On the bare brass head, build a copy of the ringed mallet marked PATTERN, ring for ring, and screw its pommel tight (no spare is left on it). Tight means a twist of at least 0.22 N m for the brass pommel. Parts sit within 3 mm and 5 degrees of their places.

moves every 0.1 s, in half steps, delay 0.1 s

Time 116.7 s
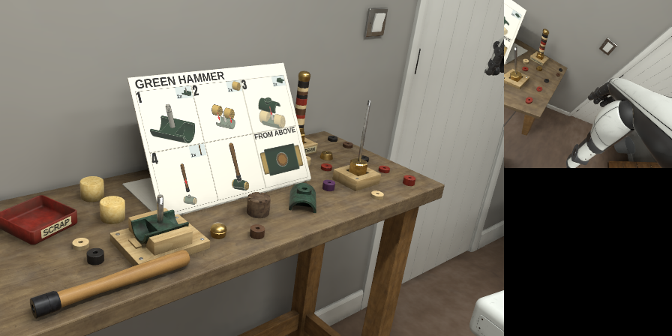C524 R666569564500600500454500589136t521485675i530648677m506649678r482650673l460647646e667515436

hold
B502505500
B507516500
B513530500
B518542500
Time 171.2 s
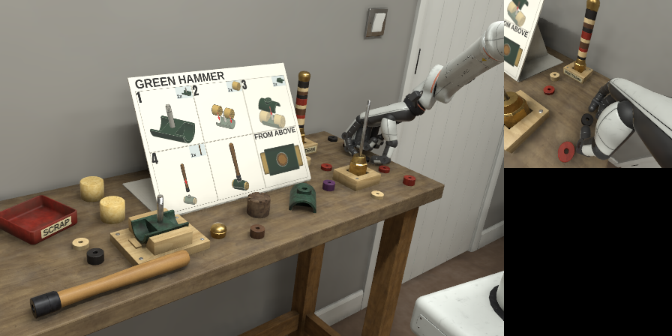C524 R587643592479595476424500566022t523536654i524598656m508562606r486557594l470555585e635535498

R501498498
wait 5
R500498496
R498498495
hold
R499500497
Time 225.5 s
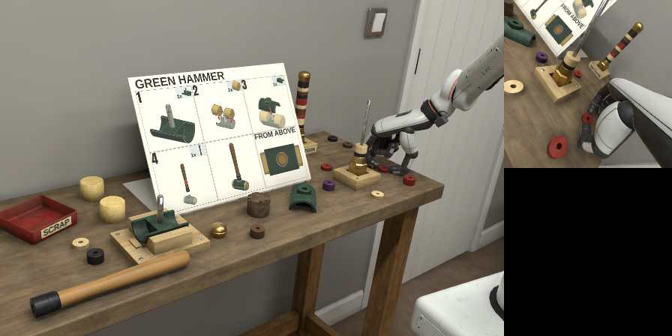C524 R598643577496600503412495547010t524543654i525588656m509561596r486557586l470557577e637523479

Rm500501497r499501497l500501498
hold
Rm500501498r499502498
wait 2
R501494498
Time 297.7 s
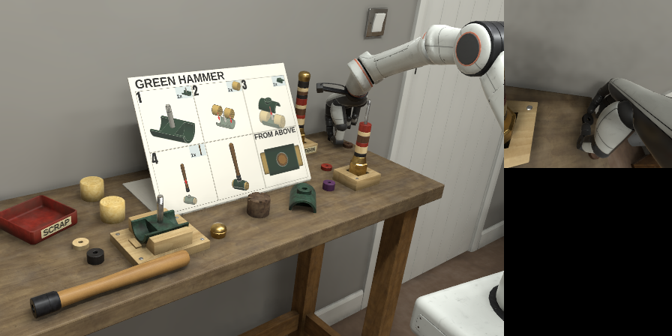C524 R571643629501600505491495599013t524541655i525589657m509562605r486557594l469555585e615544503

R501500498t500500499i500498498m500500499r500500498l501500499
R501502498t500502499i500497498m500500495r500500496l501501496
R501504498r500500496
R503504499t500504499i500496499m500500495r500500496l501501496
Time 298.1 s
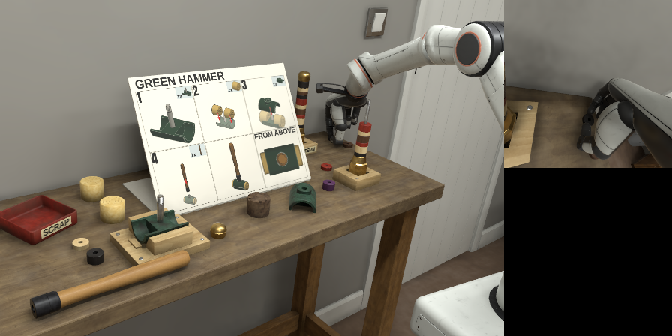C524 R571643629501600505491495599013t524541654i525588656m509562602r486557591l470556582e615545503

Rm500500496r500500496l500501497
Rm500500496r500500496l500501497
Rm500500496r500501496l500501497
Rm500500496r500501496l500501497
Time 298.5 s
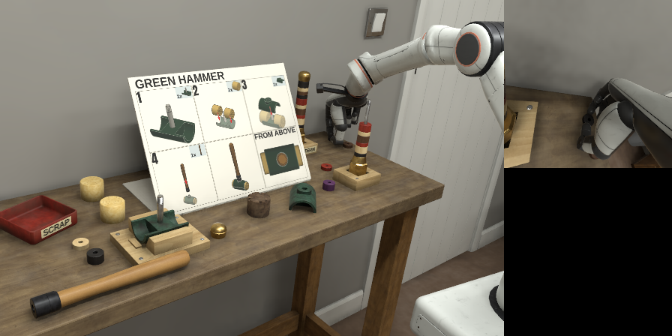C524 R571643629500600505491496599012t524541654i525587656m509562596r486557586l470557578e615545503

Rm500501496l500501497
Rr499502498
hold
hold
hold
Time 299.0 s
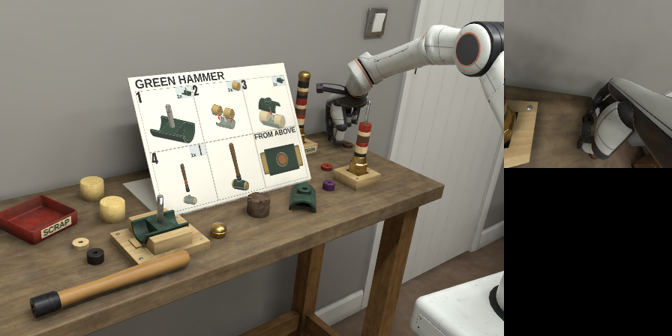C524 R571643629501600504491496599013t524541654i525587656m509563592r486560582l469559574e615545503

R501496498
R500492500
R500486500
R501482498
hold
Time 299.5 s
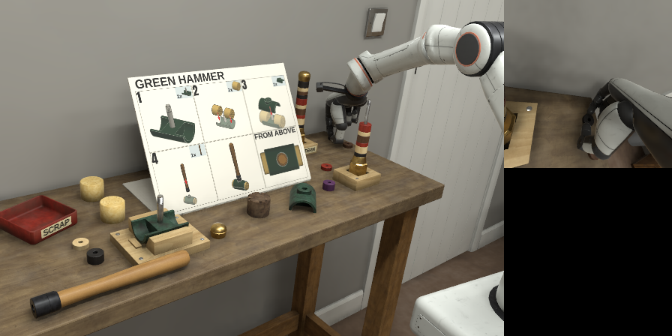C524 R571642629501600504491496600012t524541654i525587656m509563592r485560582l469559574e615544503

hold
hold
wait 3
R501496498
hold
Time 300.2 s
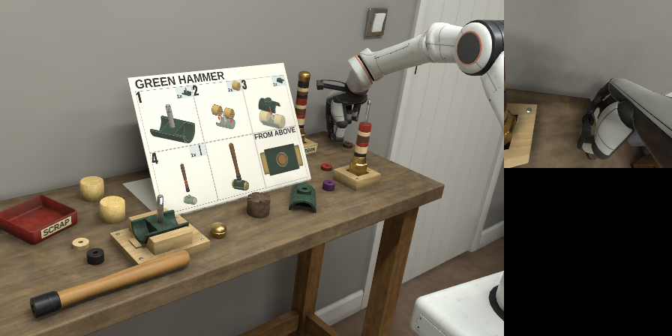C524 R571641629501600505491495599012t524541654i525587656m509563592r485560582l469559574e615544503

hold
hold
R504484495
R507468494500498500500
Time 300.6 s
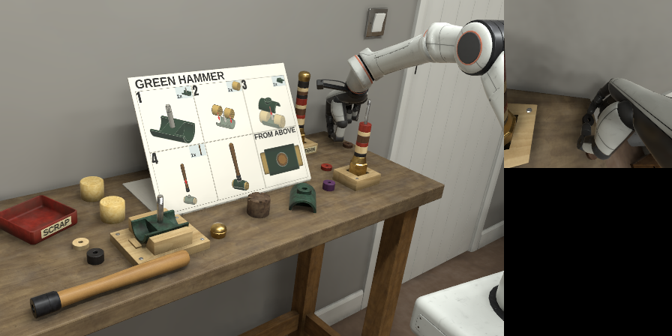C524 R571640629501600505491496599012t524541654i525587656m509563592r485560582l469559574e615544502

R509448489500494500500
R511438485500492500500
R512428477500488500500
R513426469497486501500
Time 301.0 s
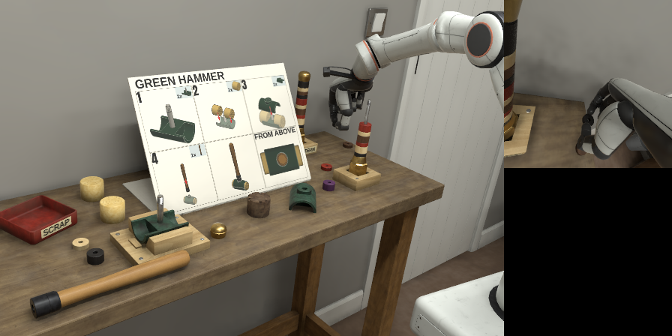C524 R573629627500600505486495599012t524541654i525587656m509563592r485560582l469559574e617539499

R514424462497484501500
R514426458498482499500
R512430453498482499500
R513432449497482501500
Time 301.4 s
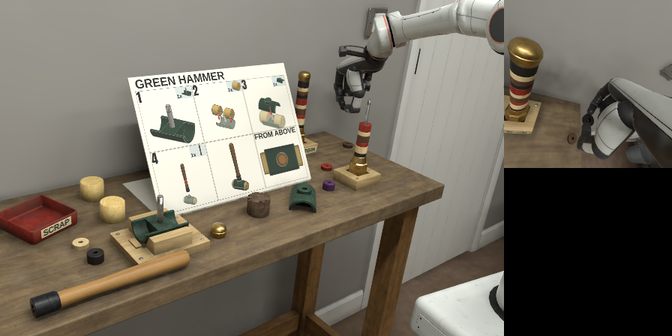C524 R575613618500600505474495596012t524541654i525587656m509563592r485560582l469559574e622531490

R513436445497480501500
R511438439497478501500
R504444434497480501500
R501446433498480499500
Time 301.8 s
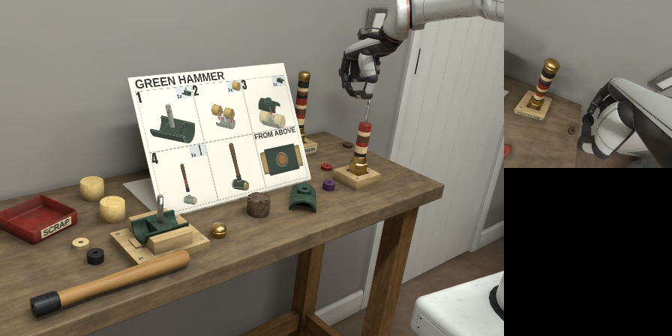C524 R577600606499600505460495591012t524542654i525587656m509563592r485560582l469559574e627524479

R498452429498478499500
R494456428497478501500
R494462423496480500500
R495468420496480500500
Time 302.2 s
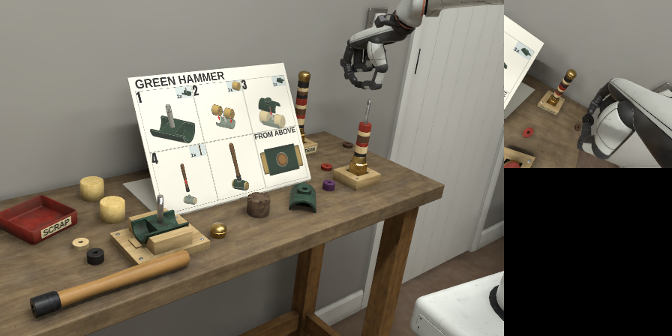C524 R576590591498600506446494584012t524542654i525587656m509563592r485560582l469559574e631518466

R497480416497480501500
R498492414497480501500
R498500412496482500500
R500502415496484498500
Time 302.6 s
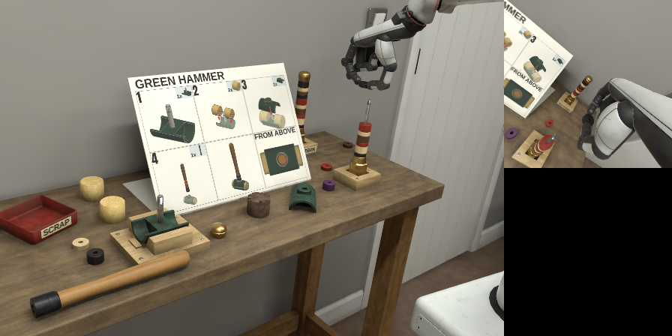C524 R576586574498600506434494575012t524542654i525587656m509563592r485560582l469559574e635515453

R499502426496486498500
R499504441497490501500
R500504459497494501500
R503502473496496500500
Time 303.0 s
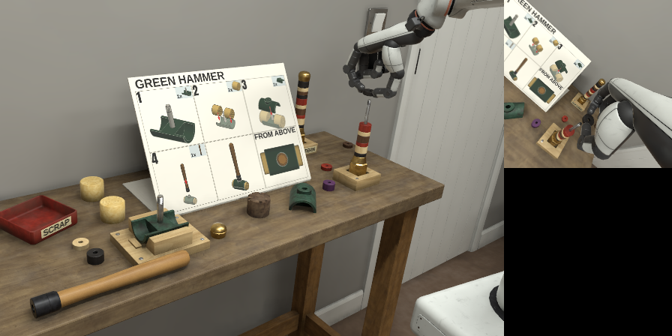C524 R575587559497600505428494569012t524542654i525587656m509563592r485560582l469559574e639514441

R501502487t501503500r500501499
R502502496498498499500
R501500498
Rt501505499i500496499
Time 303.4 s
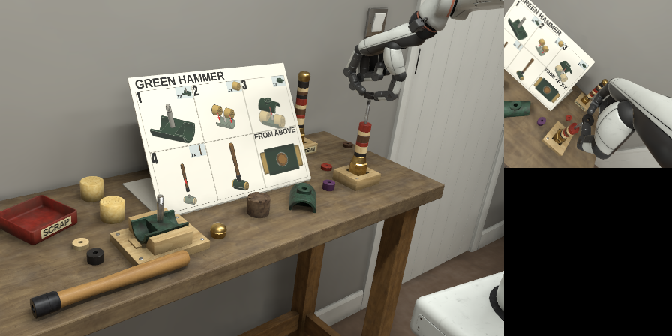C524 R575587557497600504427495568012t524541655i525587656m509563592r486560582l469559574e640514439

R500498500498500499500
R500500500495500496500
R502502501493500491500i500497499
R502502501494500493500
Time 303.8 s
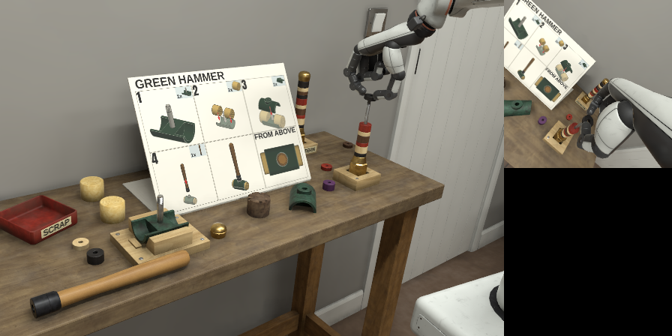C524 R575587556500600502427499568010t525543654i525586656m509563592r486560582l469559574e640514440

R502502501
hold
R503504499
hold
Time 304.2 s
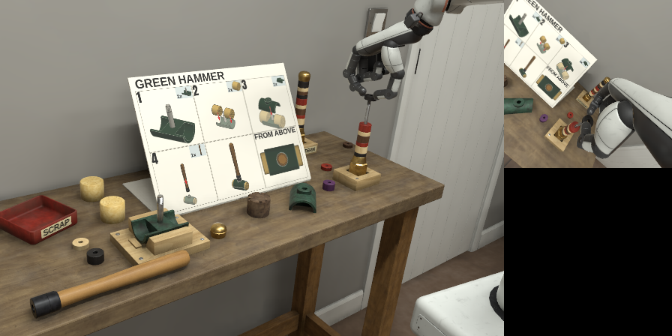C524 R576587557502600500427501568010t525543654i525586656m509563592r486560582l469559574e639514442

hold
R500502500
hold
R501502498
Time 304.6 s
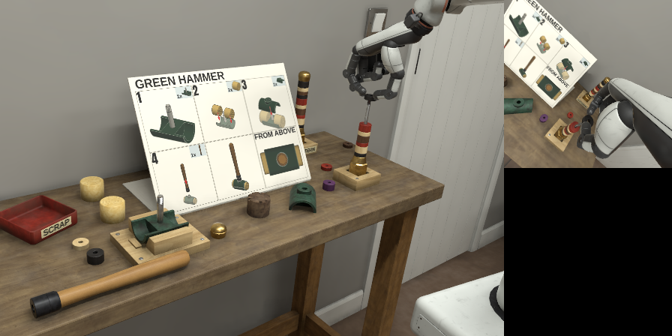C524 R575587557502600500427501568010t525543654i525586656m509563592r486560582l469559574e639514442

hold
R501500498
R499502497
R500502496
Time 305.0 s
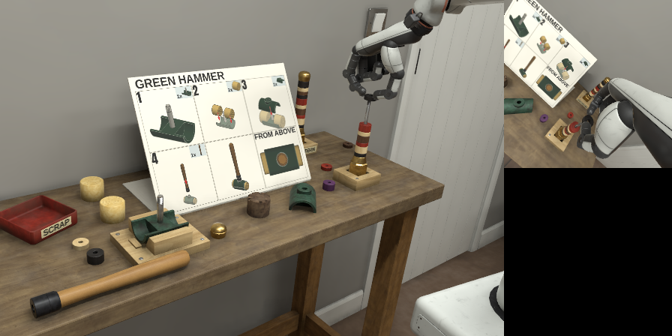C524 R575587556502600500427501568010t525543655i525586656m509563592r486560582l469559574e639514442

hold
hold
hold
R501500498
hold
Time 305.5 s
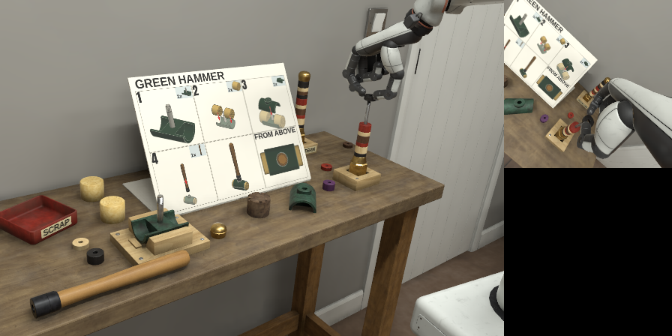C524 R575587556502600500427501568010t525543655i525586656m509563592r486560582l469559574e639514441

hold
R500498500
hold
Rt500504498i501496499
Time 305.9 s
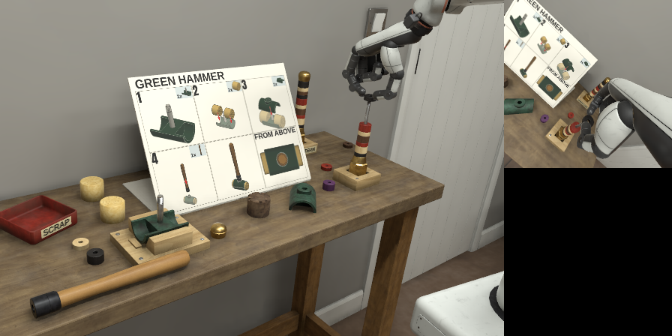C524 R575587556502600500427501568010t525543655i525586656m509563592r486560582l469559574e639514441

hold
hold
hold
R501498498
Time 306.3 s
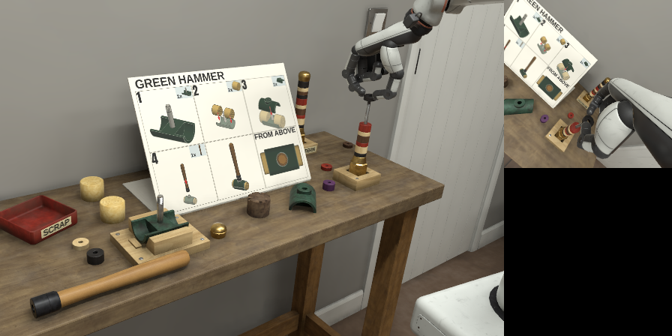C524 R575587556502600500427501568010t525543654i526586657m509563592r486560582l469559574e639514441

hold
R501500498
hold
R501502498
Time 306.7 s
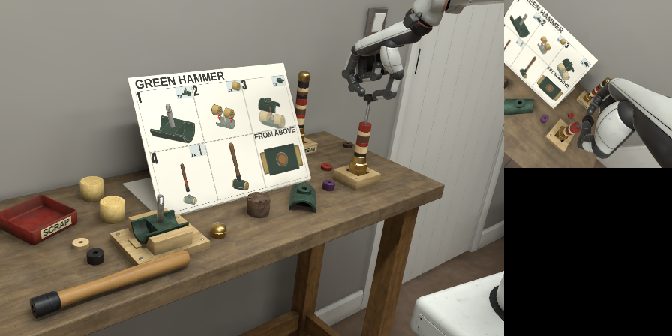C524 R575587556502600500427501568010t525543654i526586657m509563592r486560582l469559574e639514441

hold
R503502499
R503502499
hold
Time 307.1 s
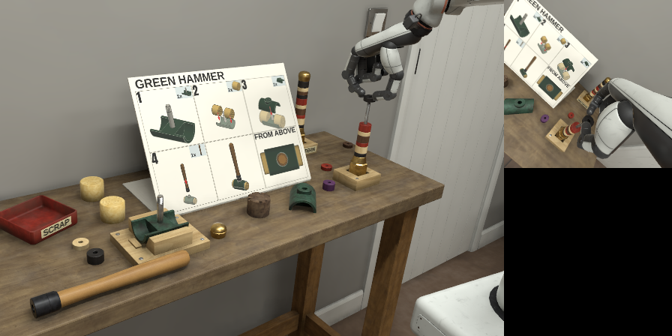C524 R575588556502600500427501568010t525543654i526586657m509563592r486560582l469559574e639514441

R501502498
hold
hold
R502500501
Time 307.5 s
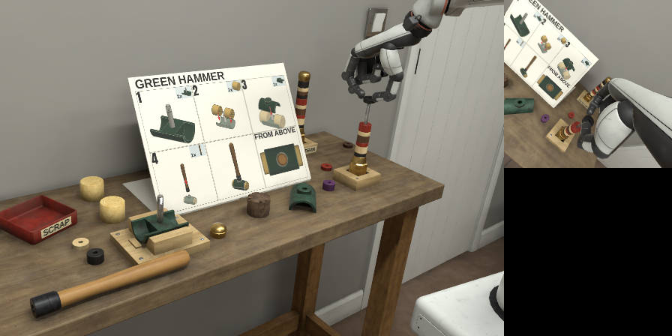C524 R575588556502600500427501568010t525543654i526586657m509563592r486560582l469559574e639514441

hold
hold
hold
R501504498
R503508499
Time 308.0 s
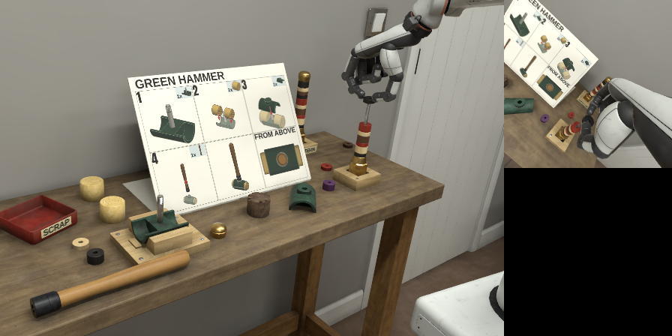C524 R575589556502600500427501568010t525543654i526586657m509563592r486560582l469559574e639514441

R502510501494500504500
R504510502489500510500
R504512502485500515500
R504512502485500515500
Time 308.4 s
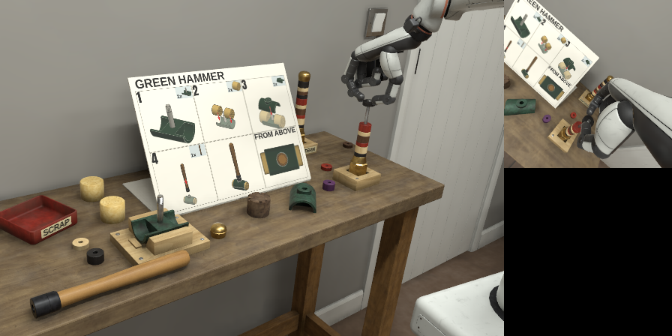C524 R575591556499600496427502568010t525543654i526586657m509563592r486560582l469559574e638514443

R505512504485500515500
R506512502485500515500
R504512502486502512500
R502512501490502509500
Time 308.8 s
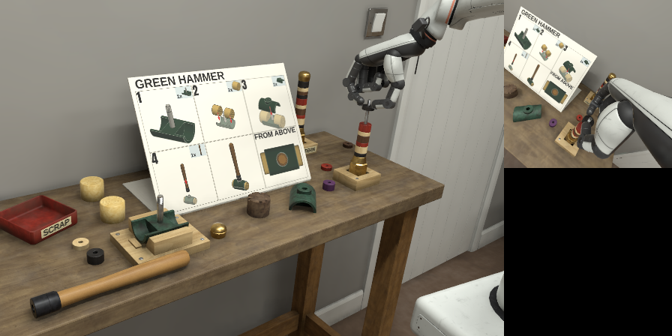C524 R575594556487598484426501568010t525543654i526586657m509563592r486560582l469559574e637515449

R502512501
R503512499
R501512498t500503500i500497499m500500501r500500501
R501512498m500500502r500499502l501499502
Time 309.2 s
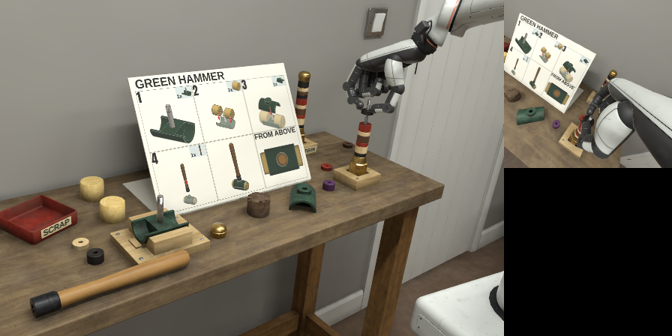C524 R575596556483597480427502568010t525543654i526585657m509563592r486560582l469559574e637515451

R501512498m500499503r500499503l501499503
R503512499m500499503
R503510499
R500510500
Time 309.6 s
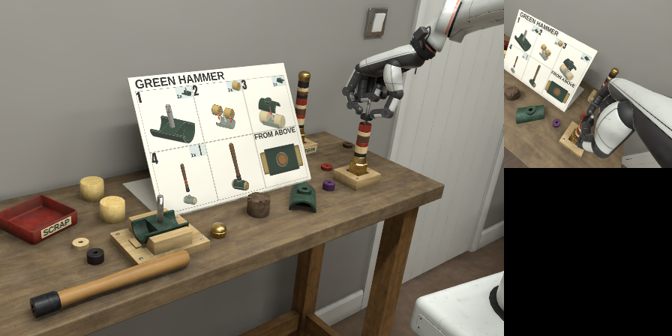C524 R575599556483597480427502568009t525543655i525585657m509562595r486559585l470558577e637515452

R500510500
R501508498
hold
R503500499
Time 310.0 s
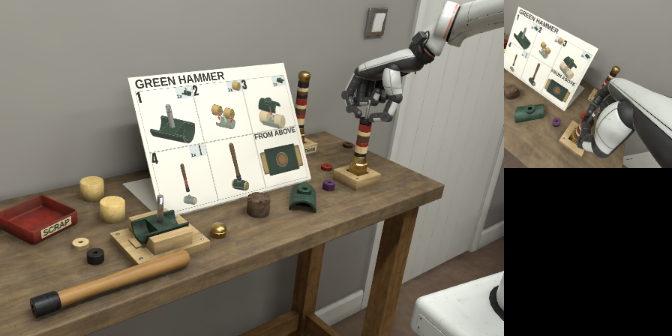C524 R575602556484597480427502568009t525543655i525585657m509562595r486559585l470558577e636515452

R503500499
hold
hold
hold
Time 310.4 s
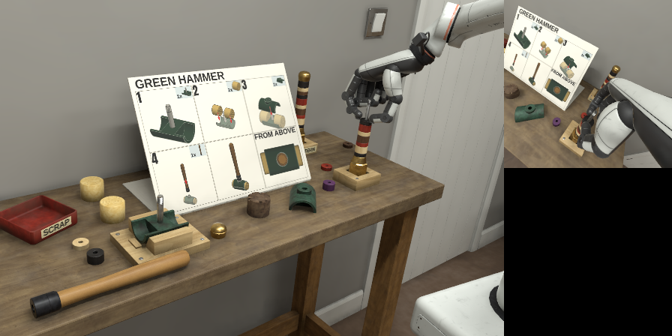C524 R575602556483597480427502568009t525543655i525585657m509562595r486559585l470558577e636515452

Rt500501499i500499499
Rt501500500i500499500
Rt500499500i500501500
Rt500498500i500502500
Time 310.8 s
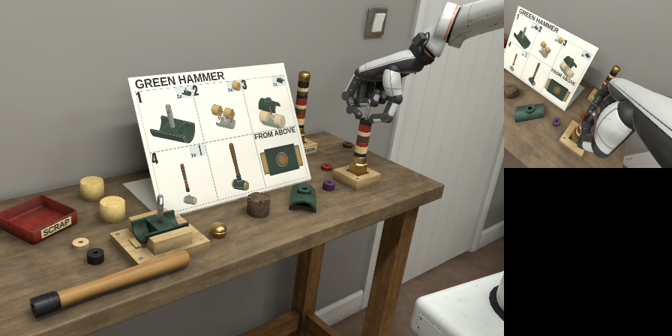C524 R575602556483597480427502568009t525543655i525586657m509562595r486559585l470558577e636515452

Rt500497500i500504500
Rt499493500i499509500m500500503r500498504l500499502
Rt499493500i499510499m500500507r500497505
Rt499496500m500500508r500498505l500499502
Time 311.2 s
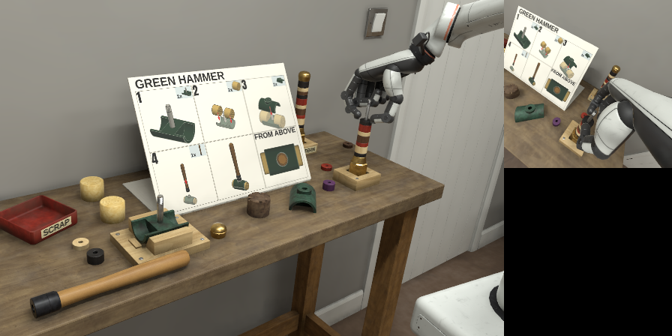C524 R575602556483597480427502568015t525540655i525591657m509562596r486559586l470557577e636515452

Ri499503500r500500503l500500502
Rm500500503r500500503l500500502
Rr500500503l500500502
Rl500500502
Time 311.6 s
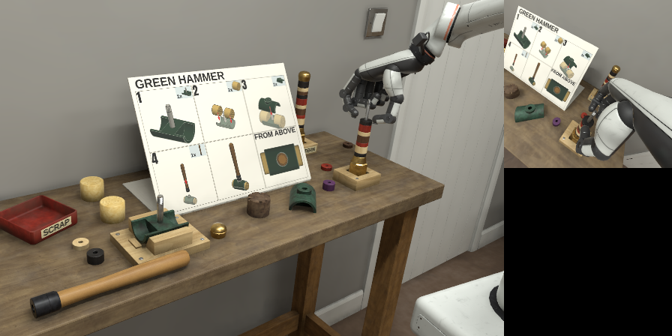C524 R575602556483597480427502568023t524535655i524598656m509562604r486557592l469556581e636515452

Rl500500502
Rl501500502
hold
R507498503l501499501
R517496512l500499501
R528496525
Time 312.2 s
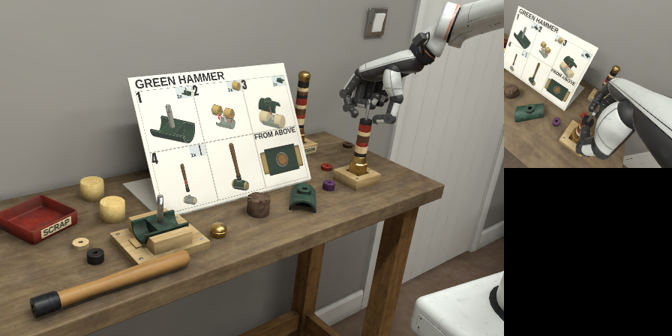C524 R575602556483597480427502568023t524535655i524598656m509562605r486557594l470556584e636515453

R538496538
R539500551
R530508563503500499500
R518514571508502497500
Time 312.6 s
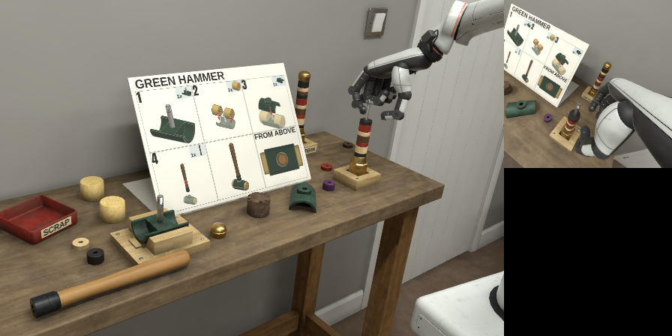C524 R582601564483597480427501568023t524535655i524598656m509562605r486557594l470555584e636516459

R507520575513504495500
R499522574516506494500
R494526569516506494500
R492528569516506494500
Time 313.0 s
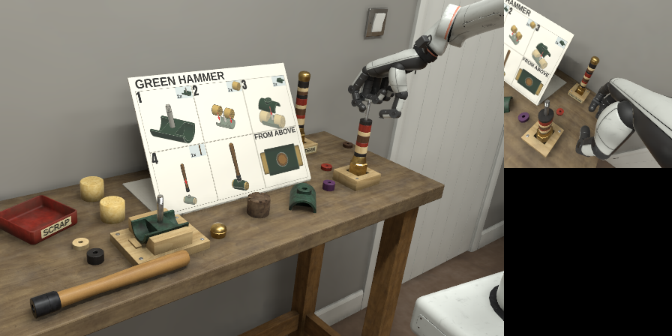C524 R584606581486598487428499570023t524535655i524598656m509562605r486557594l470555584e635520470

R492532569516506494500
R493534567514506493500
R494540565512504492500
R494546560511504494500
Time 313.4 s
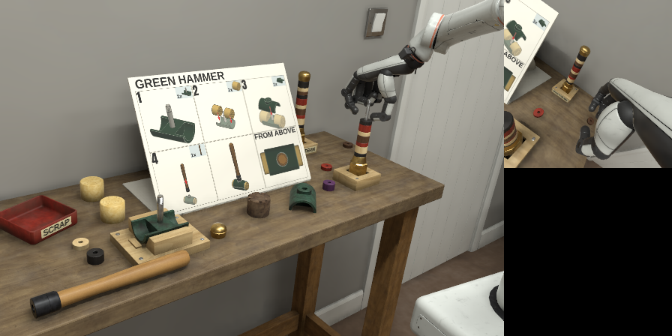C524 R583613596491600496431497572023t524536655i524598656m509562605r486557594l470555584e633524481

R495552557511504494500
R495556552509504495500
R492562549506504496500
R492560540505502498500
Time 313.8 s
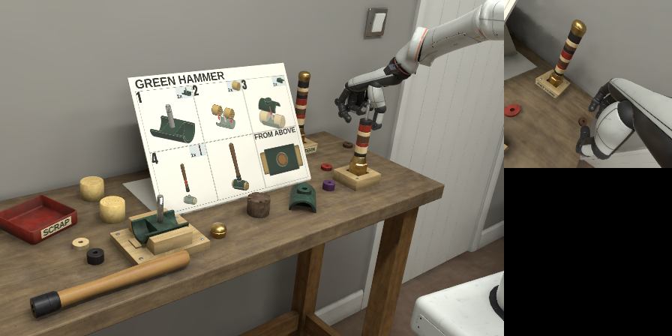C524 R583625610496600501432497573023t524536655i524598656m509562605r486557594l470555584e630531491

R490550528
R492538518
R494528513
R498514506
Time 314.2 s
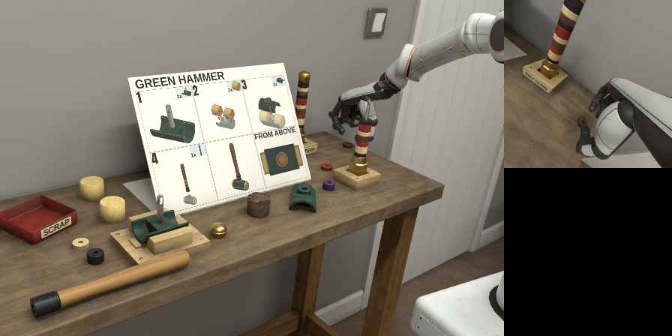C524 R581636617497600502433497574023t524536655i524598656m509562605r486557594l470555584e628537500

hold
hold
R499498497
hold
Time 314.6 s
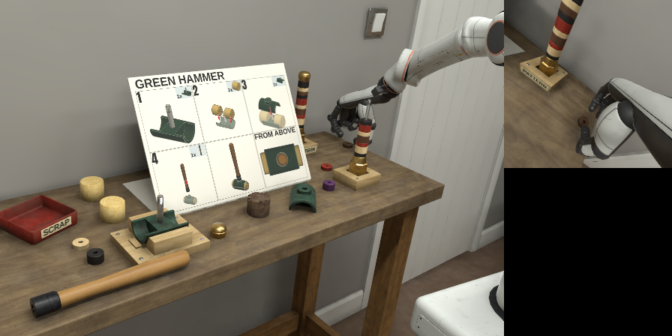C524 R581638618497600503433496574023t524536655i524598656m509562605r486557594l470555584e628538500

hold
hold
R500502500
R502508501503502499500
R502510501
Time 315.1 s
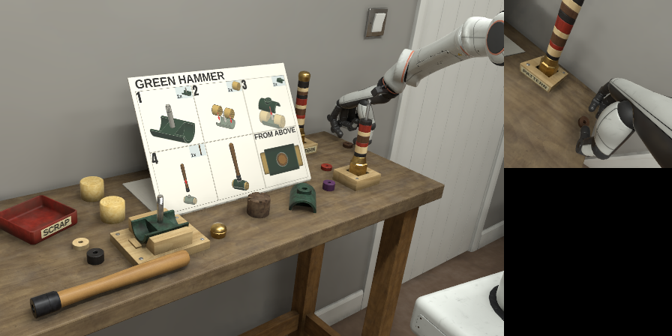C524 R580639618497600503433496574023t524536655i524598656m509562605r486557594l470555584e627538501

R501508498
R501508498
R501510498
R501508498
